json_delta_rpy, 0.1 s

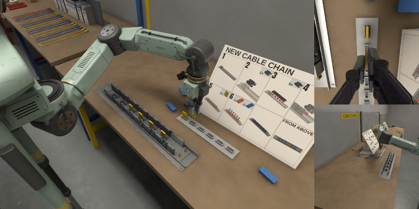R 655 -239 88, 1 0 -100, 100 0 1, 4. Base. Camera 182 -585 643, 47 57 -67, 75 -67 -4

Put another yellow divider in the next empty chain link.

{"arm": {"position": {"x": -7.1, "y": 15.1, "z": 4.5}, "grip": 0.00}}
